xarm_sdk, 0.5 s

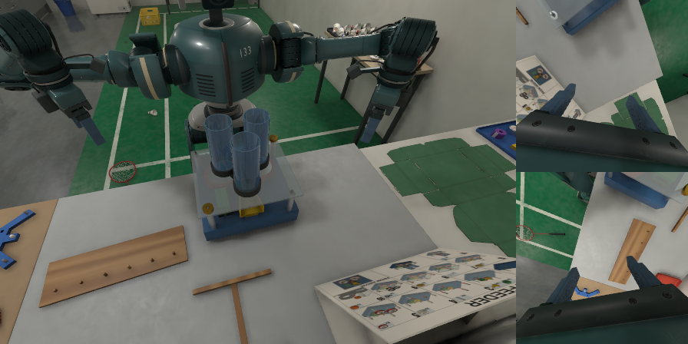R 272 -359 336, 0 0 -100, 83 56 0, 86. L 412 321 320, 1 0 -100, -72 70 -1, 92. Base. Camera 797 -90 693, -63 18 -76, 26 96 1
right.set_servo_cartesian([272.3, -358.8, 336.3, -180.0, -0.1, 124.2])
right.set_gripper_position(666)
left.set_servo_cartesian([412.5, 321.2, 320.3, -179.6, 0.2, -134.3])
left.set_gripper_position(710)
base.move(0.0, 0.0, 0.0)

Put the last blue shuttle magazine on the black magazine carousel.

right.set_servo_cartesian([272.4, -358.8, 336.4, -180.0, -0.1, 124.2])
left.set_servo_cartesian([407.7, 337.8, 318.9, -179.8, -0.1, -132.2])
base.move(-0.1, 0.0, 0.0)
